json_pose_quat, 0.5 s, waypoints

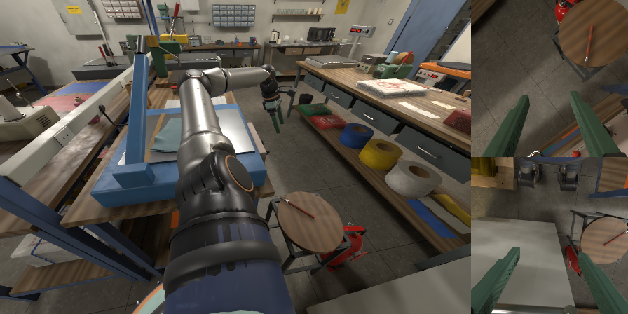R 346 27 1165, 0 0 -100, 0 100 0, 80. L 356 654 983, 39 -5 -92, -55 -81 -19, 55. Camera 54 82 1352, 13 73 -67, 99 -17 0
{"right": {"position": [0.346, 0.027, 1.165], "rotation": [0.000, 0.000, 1.000, 0.001], "gripper": 0.080}, "left": {"position": [0.356, 0.654, 0.983], "rotation": [0.037, -0.931, 0.303, -0.199], "gripper": 0.055}}

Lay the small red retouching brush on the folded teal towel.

{"left": {"position": [0.466, 0.587, 0.930], "rotation": [0.034, -0.892, 0.372, -0.256]}}
